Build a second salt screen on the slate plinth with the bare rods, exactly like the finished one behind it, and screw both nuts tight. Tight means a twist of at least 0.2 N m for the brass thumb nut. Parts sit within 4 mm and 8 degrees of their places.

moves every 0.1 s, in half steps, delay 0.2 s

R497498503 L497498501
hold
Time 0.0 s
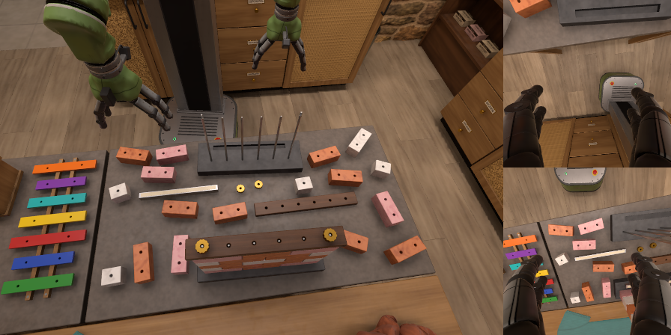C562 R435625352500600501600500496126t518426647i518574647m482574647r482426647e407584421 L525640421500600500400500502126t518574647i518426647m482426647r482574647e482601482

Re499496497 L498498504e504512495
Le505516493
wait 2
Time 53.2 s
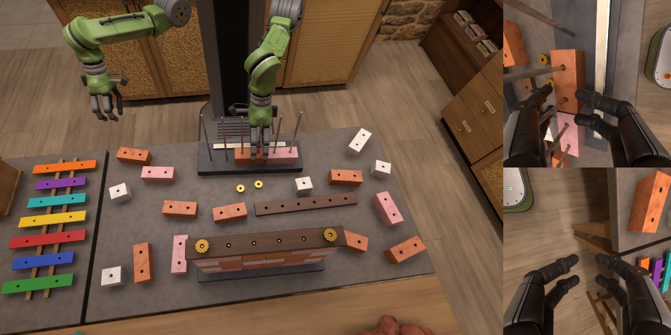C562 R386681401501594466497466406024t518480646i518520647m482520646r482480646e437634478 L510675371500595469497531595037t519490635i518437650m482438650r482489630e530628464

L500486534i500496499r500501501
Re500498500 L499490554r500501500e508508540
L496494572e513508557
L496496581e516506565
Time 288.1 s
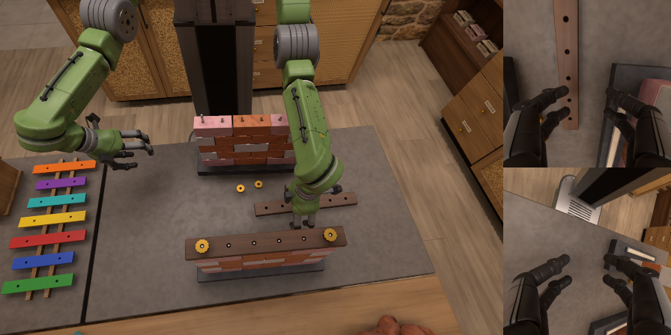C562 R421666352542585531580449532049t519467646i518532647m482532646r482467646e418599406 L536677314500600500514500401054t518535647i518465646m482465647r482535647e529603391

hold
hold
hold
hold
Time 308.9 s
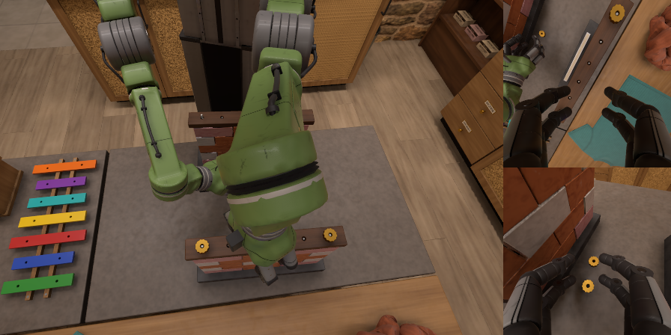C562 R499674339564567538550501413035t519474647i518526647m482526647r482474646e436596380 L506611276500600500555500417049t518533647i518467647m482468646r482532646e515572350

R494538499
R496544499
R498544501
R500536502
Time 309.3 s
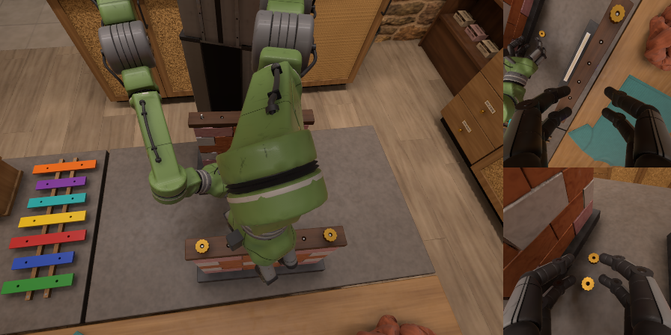C562 R498680339565566538549501413035t519474647i518526647m482526647r482474646e437599377 L506611276500600500555500417049t518533647i518467647m482468646r482532646e515572350

R500526502
R497516503
hold
R500500502
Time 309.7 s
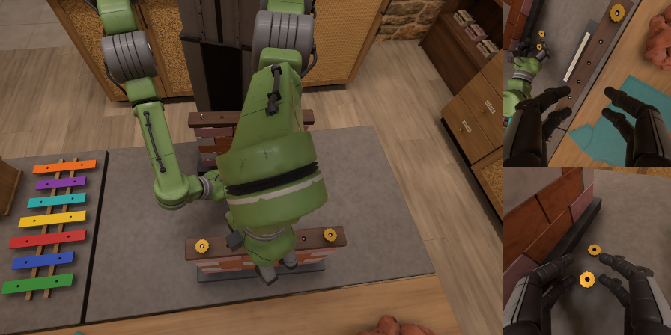C562 R498687338565566538549501413035t519474647i518526647m482526647r482474646e437600374 L506611276500600500555500417049t518533647i518467647m482468646r482532646e515572350

hold
hold
Rt500503500i500497500m500497500r500502500
Rt500509500i500491500m500492500r500508500
Rt500511500i500489500m500489500r500512500
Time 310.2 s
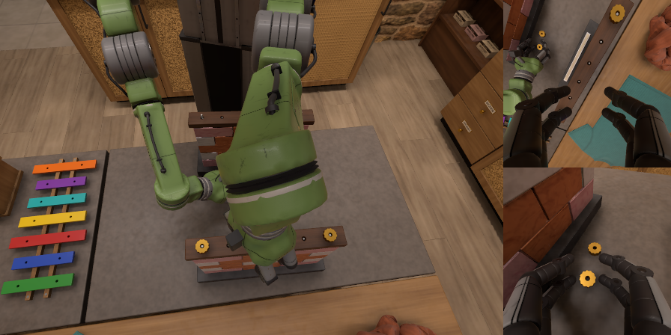C562 R498688339565566537549501413035t519474647i518526647m482526647r482474646e437600374 L506611276500600500555500417049t518533647i518467647m482468646r482532646e515572350

Rt500504499i500493498m500493498r500506499
Rt500511495i500482493m500481493r500518493
Rt500519490i500472485m500469484r500530485
Rt500522488i500469481m500462479r500537479
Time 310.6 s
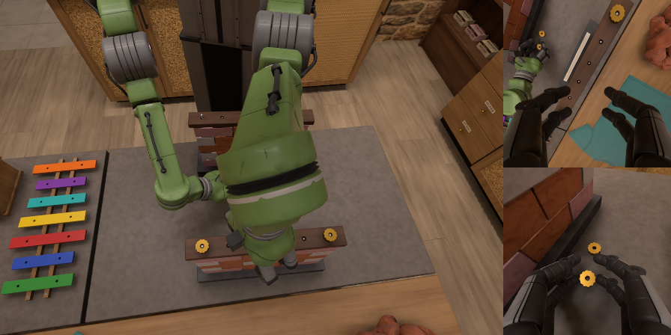C562 R498688338565566537549501413015t519484646i518515646m482520647r482481647e437601375 L506611276500600500555500417049t518533647i518467647m482468646r482532646e515572350

Rt500515491i500479486
Rt500514492i500481488m500464480r500534481
Rt500513493i500482489r500533482
hold
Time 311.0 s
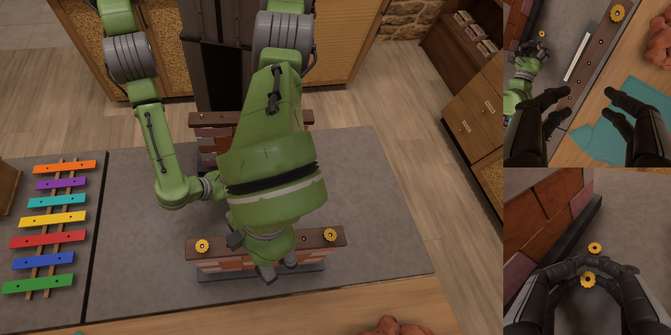C562 R498688339565566537549501413000t519493642i518503640m482518646r482483645e438601374 L506611276500600500555500417049t518533647i518467647m482468646r482532646e515572350

Rm500465481
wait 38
R498496501
R498490501
R499480504
R500468502
R500456502
R500446502
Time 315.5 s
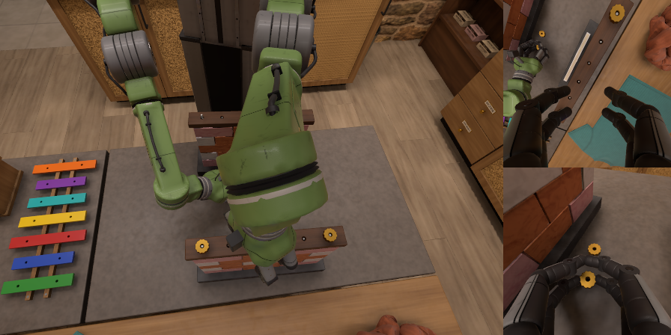C562 R498685339565566537549501413000t519493642i518503640m482518646r482483645e437599377 L506611276500600500555500417049t518533647i518467647m482468646r482532646e515572350

R501446502
R501464502
hold
hold
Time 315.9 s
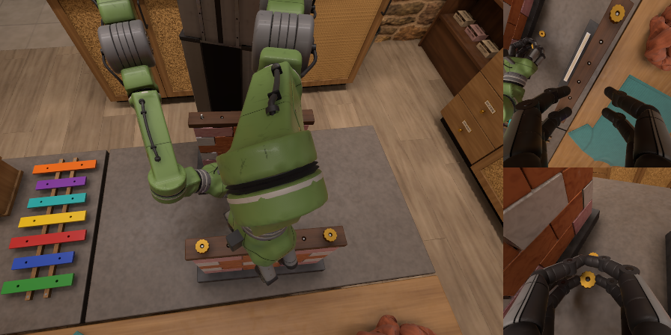C562 R498675338565567537549500413000t519493642i518503640m482518646r482483645e436596380 L506611276500600500555500417049t518533647i518467647m482468646r482532646e515572350

hold
hold
R498498501
hold
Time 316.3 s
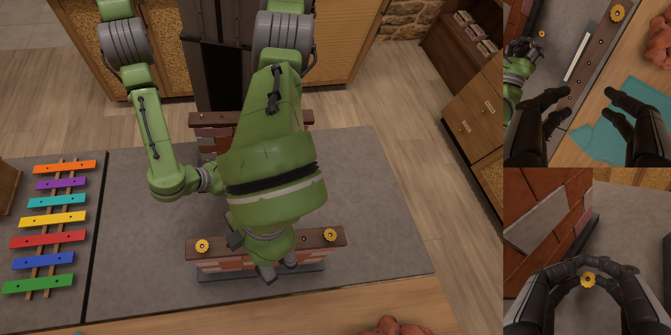C562 R498674338565566537549501413000t519493642i518503640m482518646r482483645e436596380 L506611276500600500555500417049t518533647i518467647m482468646r482532646e515572350

hold
hold
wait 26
R496464501500506502500e490504524
R494430501497514503500
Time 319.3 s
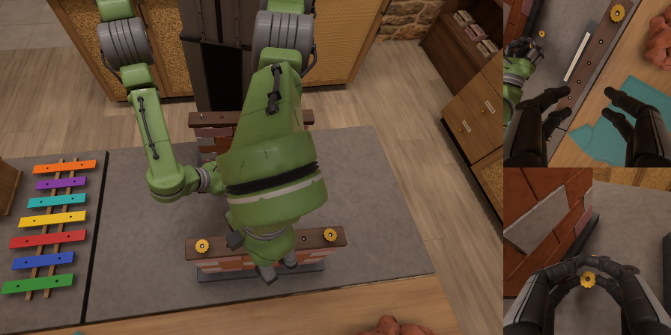C562 R498674338565566537549501413000t519493642i518503640m482518646r482483645e436596380 L506611276500600500555500417049t518533647i518467647m482468646r482532646e515572350

R491408504498520501500
R490400508498522501500
R490396508500524502500e479478557
R490394508500524500500e479490555
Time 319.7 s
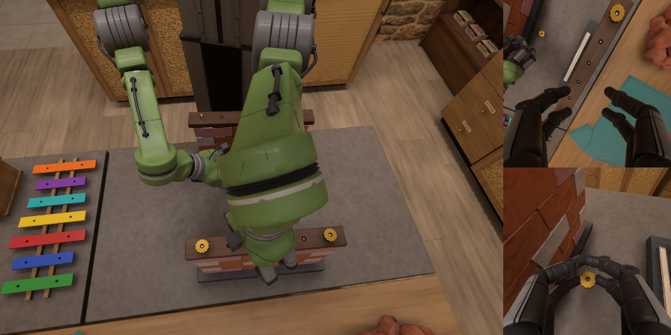C562 R496657338568569527537500407000t519493642i518503640m482518646r482483645e431593392 L506611276500600500555500417049t518533647i518467647m482468646r482532646e515572350

R488390509500522498500e480496553
R482390514500522498500e482502549
R474398523502522499500
R465410537502522499500
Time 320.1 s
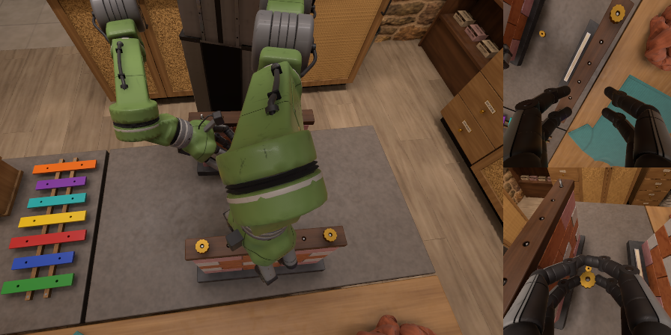C562 R494634340571569514520499402000t519493642i518503640m482518646r482483645e427592405 L506611276500600500555500417049t518533647i518467647m482468646r482532646e515572350

R452440557502522499500
R442474573503522497500
R438490574503520497500
R440494562503518497500
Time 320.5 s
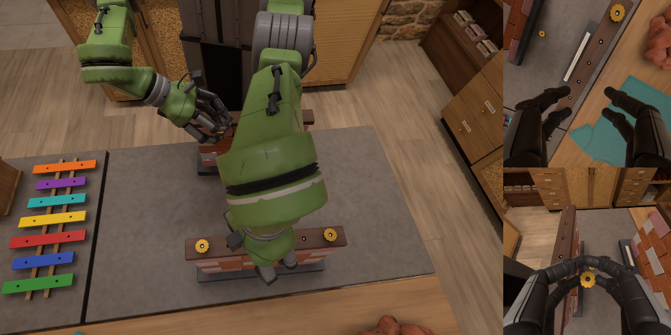C562 R484621350573568502503499400000t519493642i518503640m482518646r482483645e422589424 L506611276500600500555500417049t518533647i518467647m482468646r482532646e515572350

R456500541503514497500
R472508524502508499500
R487508511
hold
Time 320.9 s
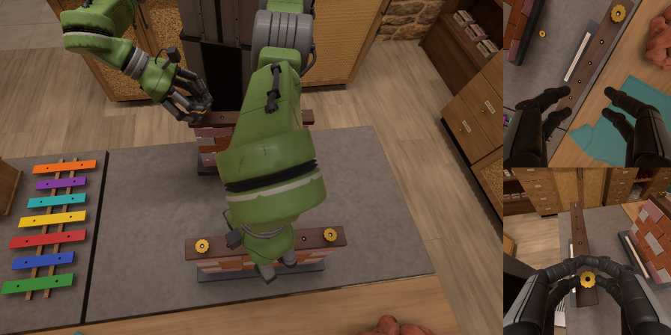C562 R474621359574567494492500400000t519493642i518503640m482518646r482483645e421595438 L506611276500600500555500417049t518533647i518467647m482468646r482532646e515572350

R500500502500500500500
hold
hold
hold
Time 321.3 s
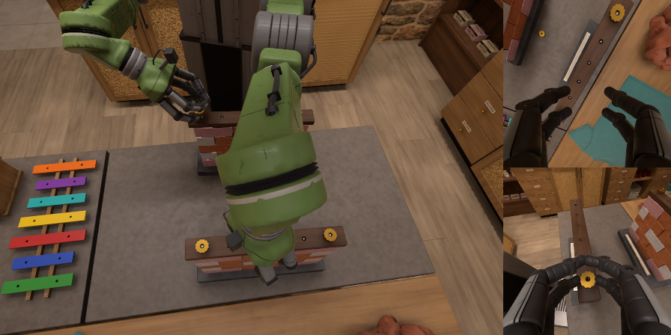C562 R474621360574566494491500400000t519493642i518503640m482518646r482483645e422595439 L506611276500600500555500417049t518533647i518467647m482468646r482532646e515572350

hold
hold
hold
hold
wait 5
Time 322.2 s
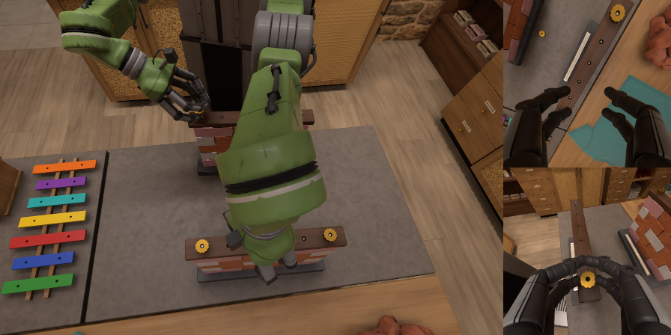C562 R474621360574567494491500400000t519493642i518503640m482518646r482483645e422595439 L506611276500600500555500417049t518533647i518467647m482468646r482532646e515572350

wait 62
R503500503
hold
R501502502
R501504502
R501508502
R501512504
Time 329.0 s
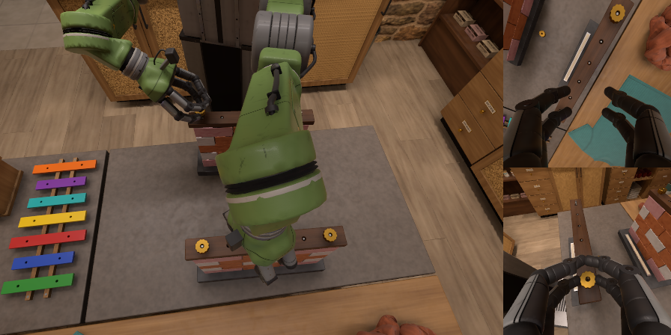C562 R474622360574567494491500400000t519493642i518503640m482518646r482483645e421596439 L506611276500600500555500417049t518533647i518467647m482468646r482532646e515572350

R499514504
R500514502
R500510502
hold
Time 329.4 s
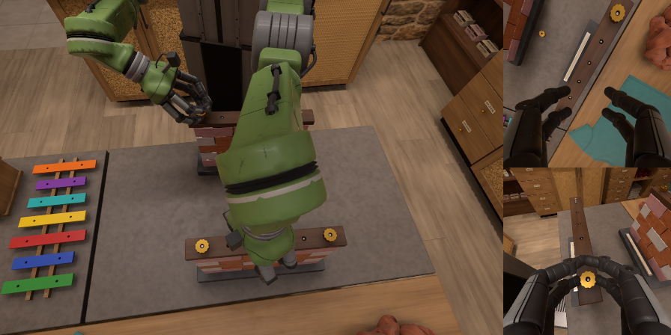C562 R474624360575566494491500400000t519493642i518503640m482518646r482483645e421596439 L506611276500600500555500417049t518533647i518467647m482468646r482532646e515572350

R499502504502500500500
hold
hold
hold
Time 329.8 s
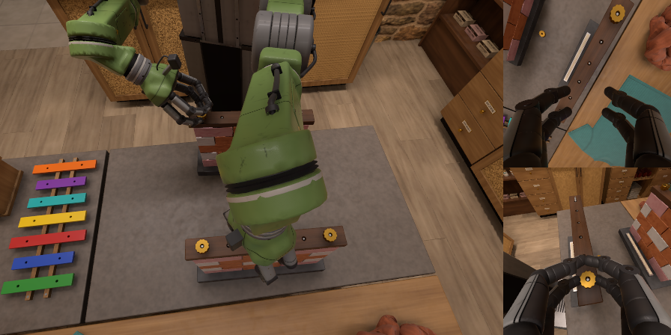C562 R475625360575566494491501400000t519493642i518503640m482518646r482483645e421596439 L506611276500600500555500417049t518533647i518467647m482468646r482532646e515572350

hold
Rt500509495i500487493m500470485r500528486
Rt500497501i500503501m500486495r500512496
Rt500485504i500518506m500503500r500496501
Rt500483505i500522506m500507501r500491502
Rm500507500r500491501
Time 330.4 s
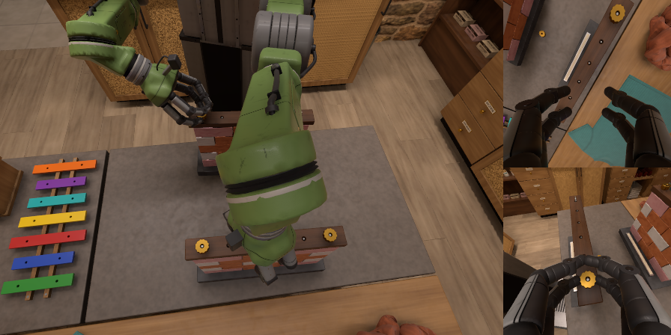C562 R474625360575566494492501400000t519490643i518505641m482519646r482483645e421596439 L506611276500600500555500417049t518533647i518467647m482468646r482532646e515572350

R500500502m500506501r500493501
Rm500502500r500498500
hold
hold
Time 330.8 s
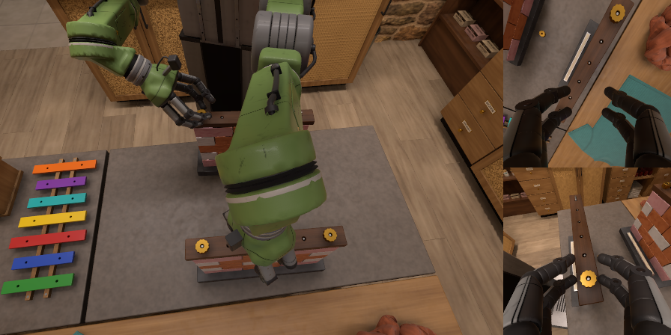C562 R474625360574567494491501400033t519475647i518525646m482526647r482474647e421596439 L506611276500600500555500417049t518533647i518467647m482468646r482532646e515572350

R496480501
R491460494
R481454469501500506500
R471460440500500516500
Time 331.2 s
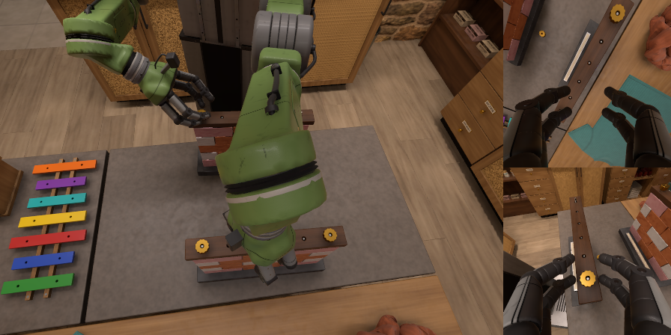C562 R473621359575566494491501400034t519475647i518525646m482526647r482474647e422595438 L506611276500600500555500417049t518533647i518467647m482468646r482532646e515572350

R462472417501500523500
R456482408501500529500
R448488408501500531500
R440492412501502531500
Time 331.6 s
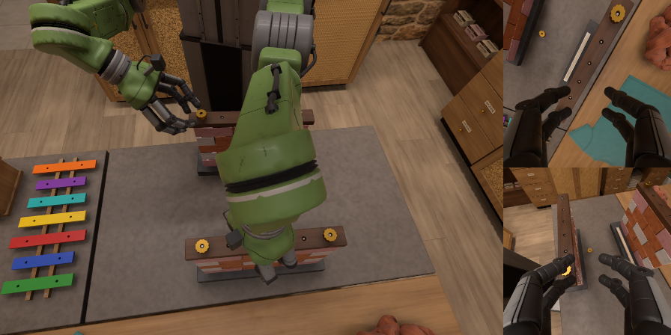C562 R465615343564577496492501400034t519475647i518525646m482526647r482474647e423591419 L506611276500600500555500417049t518533647i518467647m482468646r482532646e515572350

R430492420501502533500
R421490426499500533500
R413490431499500533500
R408490436501500533500
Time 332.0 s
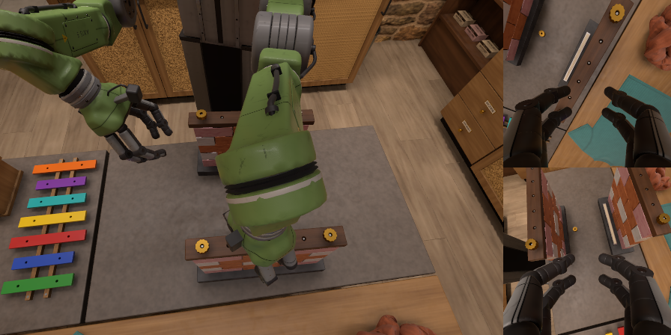C562 R450614325545589497491501400034t519475647i518525646m482526647r482474647e423586399 L506611276500600500555499417049t518533647i518467647m482468646r482532646e515572350

R408492437501502533500
R408494436501502533500
R413494434501500533500
R416490435501500531500
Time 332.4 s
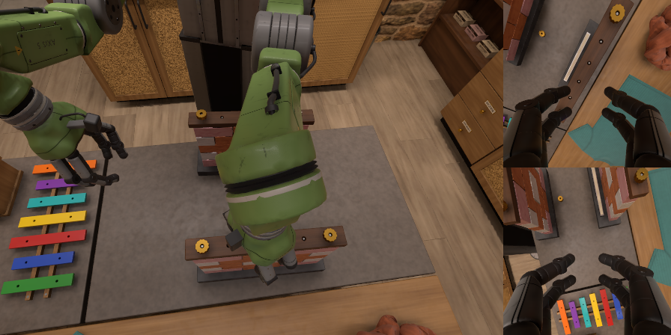C562 R430613311523597499491501400034t519475647i518525646m482526647r482474647e421579384 L506611276500600500555499417049t518533647i518467647m482468646r482532646e515572350

R426490440499500529500
R437494446498500524500e492482445
R462498469498500516500
hold
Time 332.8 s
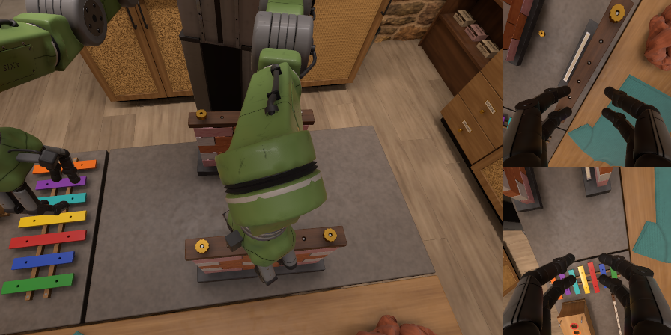C562 R413611297504600501491501400034t519475647i518525646m482526647r482474647e419574370 L506611276500600500555500417049t518533647i518467647m482468646r482532646e515572350

R499500504
hold
hold
hold
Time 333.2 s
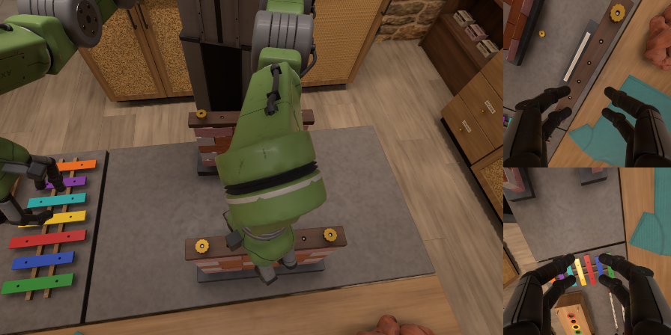C562 R411611296501600500491500400034t519475647i518525646m482526647r482474647e419574369 L506611276500600500555500417049t518533647i518467647m482468646r482532646e515572350

R501502502
R501502502
hold
hold
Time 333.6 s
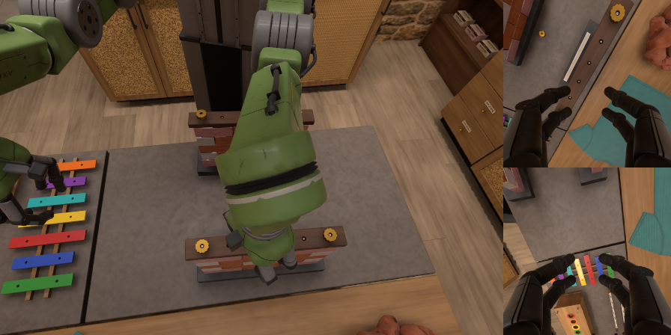C562 R411611296501600500491500400034t519475647i518525646m482526647r482474647e419574369 L506611276500600500555500417049t518533647i518467647m482468646r482532646e515572350

hold
B496507500
B490518500
B483530499
B477540499
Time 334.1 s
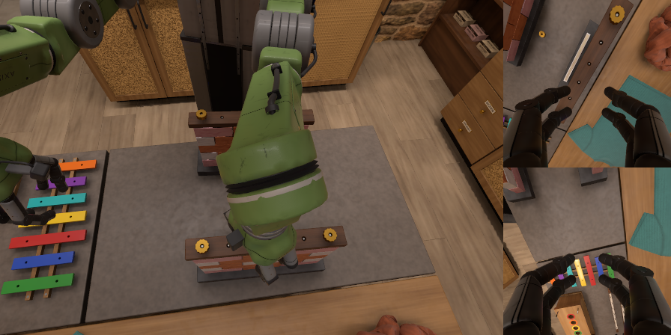C562 R413612297501600500491500400034t519475647i518525646m482526647r482474647e422574370 L508611277501600500555499417049t518533647i518467647m482468646r482532646e518572352

B473548499
B471553499
B470553499
B472550499
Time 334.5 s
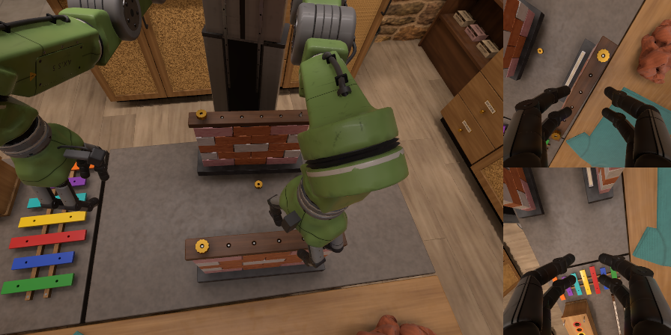C562 R436611305501600500491500400034t519475647i518525646m482526647r482474647e444574377 L531611285500600500555500417049t518533647i518467647m482468646r482532646e540572358

B475544499
B480535499
B487523500
B494511500
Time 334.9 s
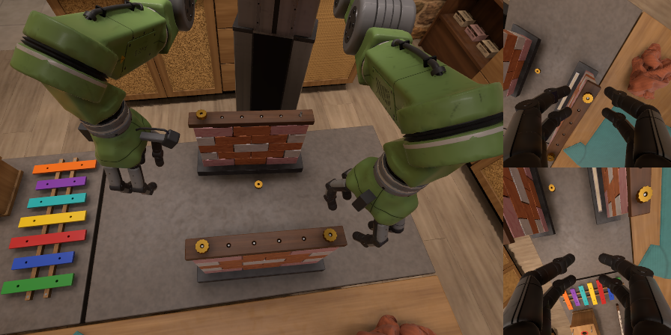C562 R457611311500600500490500400034t519475647i518525646m482526647r482474647e464574384 L552611291500600500555500416049t518533647i518467647m482468646r482532646e560572365

hold
hold
hold
hold
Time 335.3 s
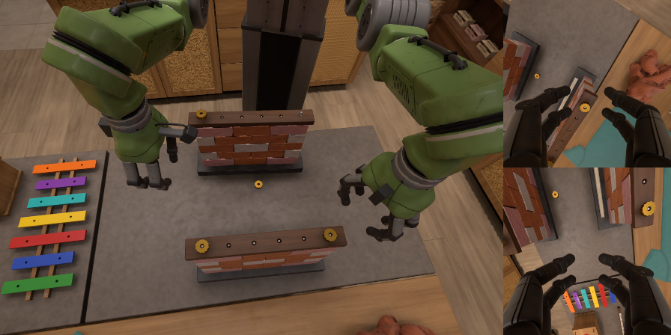C562 R459611312501600500490500400034t519475647i518525646m482526647r482474647e467574385 L554611292500600500555500416049t518533647i518467647m482468646r482532646e563572365

hold
hold
hold
hold
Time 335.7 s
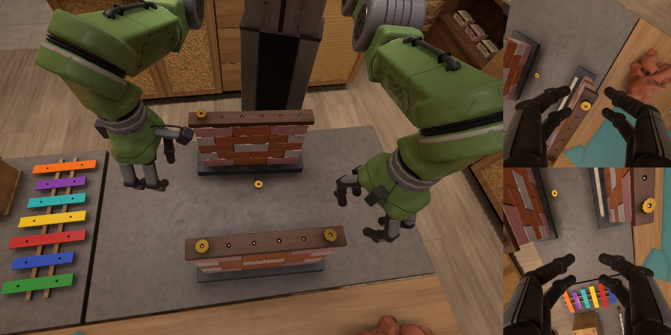C562 R460611312501600500490500400034t519475647i518525646m482526647r482474647e467574385 L554611292500600500555500416049t518533647i518467647m482468646r482532646e563572366

hold
L487514513503486505500t500498500i500502500m500501501r500499501
L478528526508472512500t500494500i500505500m500504501r500496501
L478532534509466514500i500505500m500505500r500495500
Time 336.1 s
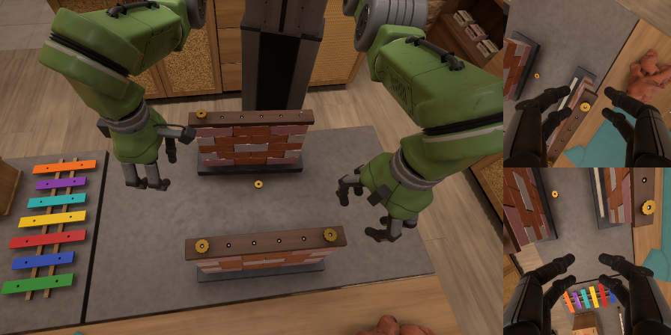C562 R459611312501600500490500400034t519475647i518525646m482526647r482474647e467574385 L553612293499600501558501419049t518532647i518468647m482468646r482532646e563572366

L480532532510466512500t500495500i500505500m500505500r500494500
L478532532511468513500t500493498i500510497m500510497r500490497
L476532532511468513500t500499500i500502500m500502500r500498500
L475534531514468511500e503514513
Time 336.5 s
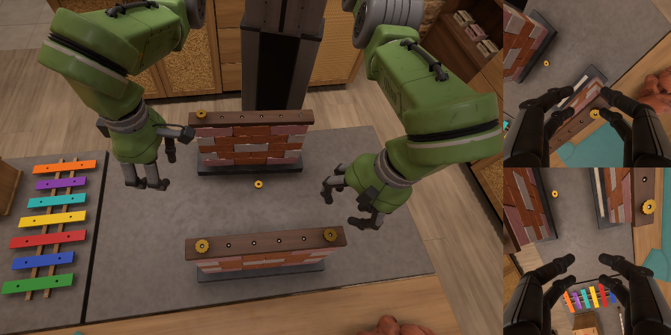C562 R460611312501600500490500400034t519475647i518525646m482526647r482474647e467574385 L548619299488599506576513436034t518525647i518475646m482475646r482525646e564574371

L475532531514468509500e502520511
L475532531514470509500t500501500
L476530534514470511500
L476530534516470510500
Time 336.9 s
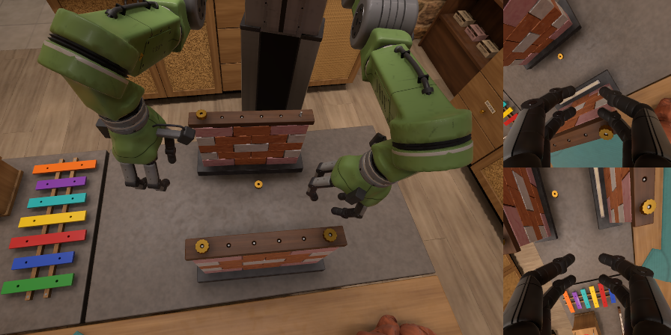C562 R459611312501600500490500400034t519475647i518525646m482526647r482474647e467574385 L543627306479597512587524457035t518525647i518475647m482475647r482525647e564577375

L476528532516470510500
L473530531517470508500
L473530529517472508500
L473528529517472508500
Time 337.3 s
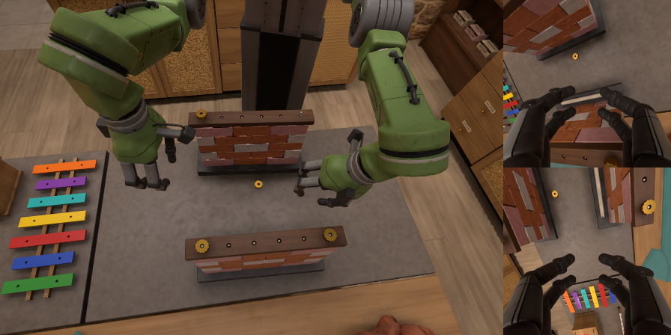C562 R459611312501600500490500400034t519475647i518525646m482526647r482474647e467574385 L537633312469594518592534481035t518526647i518475647m482475647r482525647e565579378

L473526529519472508500
L475528531519472506500
L475530531519474506500
L475528529519474506500
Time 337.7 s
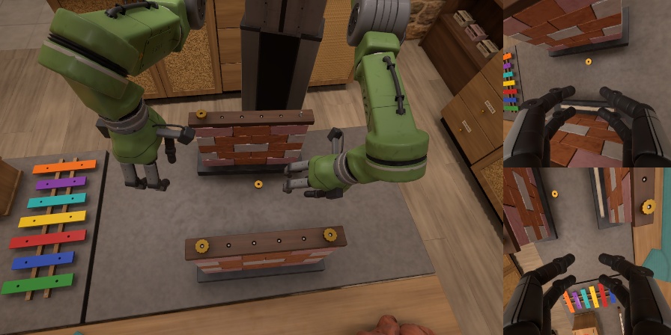C562 R459611312501600500490500400034t519475647i518525646m482526647r482474647e467574385 L531640318460589523592539506035t518526647i518475647m482475647r482525647e565580381

L475530529521474505500
L477530528521474505500
L477530528521476505500
L477530528521476505500
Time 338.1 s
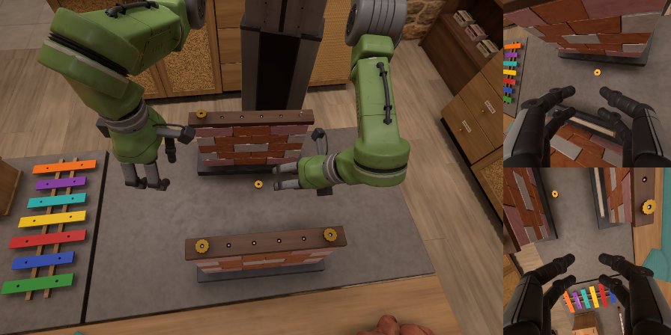C562 R459611312501600500490500400034t519475647i518525646m482526647r482474647e467574385 L526646324452583528587540530035t518526647i518475647m482475647r482525647e565582383

L478530526521476505500
L478530526522478503500
L478530526522478503500
L478532526522478503500
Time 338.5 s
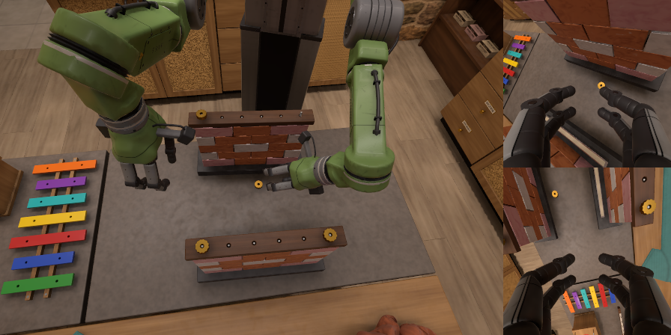C562 R459611312501600500490500400034t519475647i518525646m482526647r482474647e467574385 L520653330445577532579535550035t518526647i518475647m482475647r482525647e565585384

L480532524522478503500
L483532523524480503500
L483532523524480503500
L483534523524480501500
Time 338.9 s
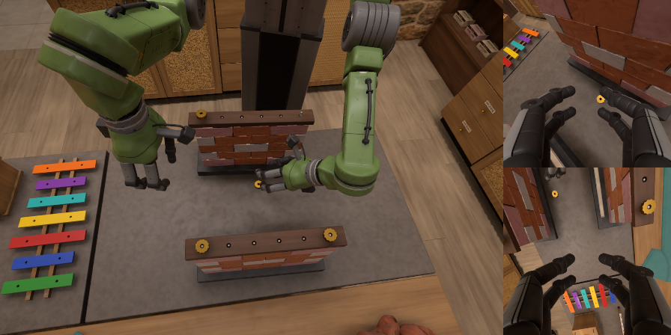C562 R459611312501600500490500400034t519475647i518525646m482526647r482474647e467574385 L516660335438570536569526568035t518526647i518475647m482475647r482525647e565587384

L485534521524480501500
L485534521524482501500
L485534521524482501500
L486534517524484501500
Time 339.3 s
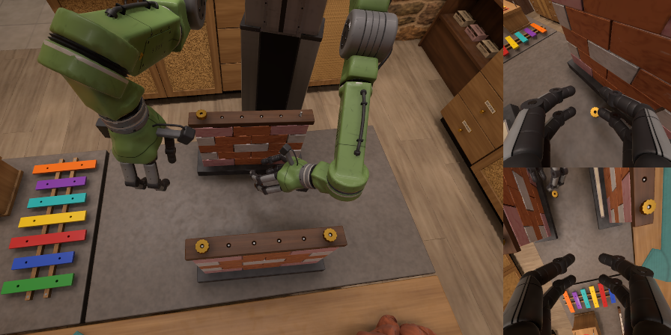C562 R459611312501600500490500400034t519475647i518525646m482526647r482474647e467574385 L512667339432562539558512580035t518526647i518475647m482475647r482525647e564590382

L492534510522486501500
L497520505513490499500
hold
Le504550530
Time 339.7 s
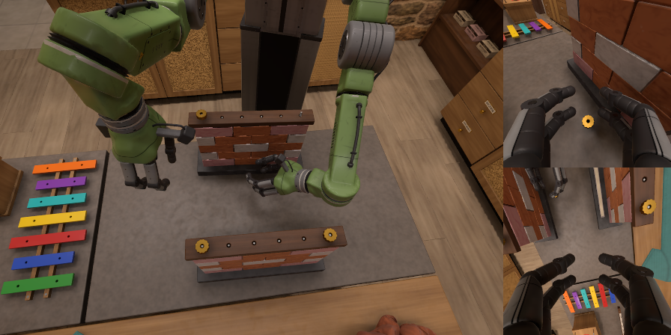C562 R459611312501600500490500400034t519475647i518525646m482526647r482474647e467574385 L510674342428556541550499587035t518526647i518475647m482475647r482525647e564594378

Le504552528
hold
Le504552526
hold
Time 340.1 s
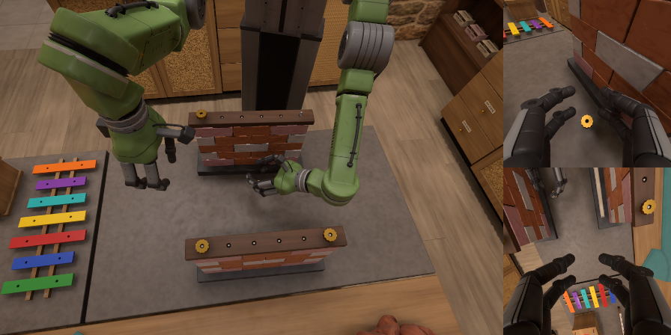C562 R459611312501600500490500400034t519475647i518525646m482526647r482474647e467574385 L510674342428556541549500587035t518526647i518475647m482475647r482525647e564594379

hold
Re500498498 L500510500e499514494
L502524500502502502500
L502538502
L500544500
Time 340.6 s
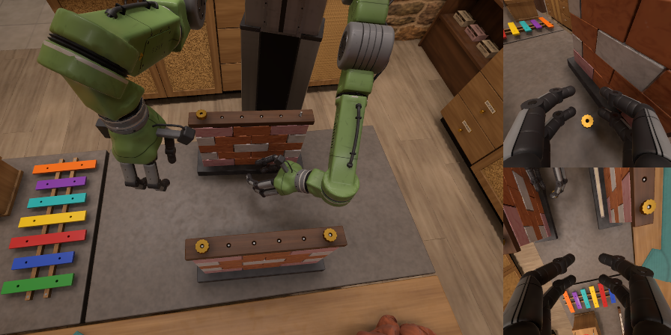C562 R459611312501600500490500400034t519475647i518525646m482526647r482474647e467574385 L510676342428556541550499587035t518526647i518475647m482475647r482525647e564596377

L500544502
L502536502
L502526502
L502516502
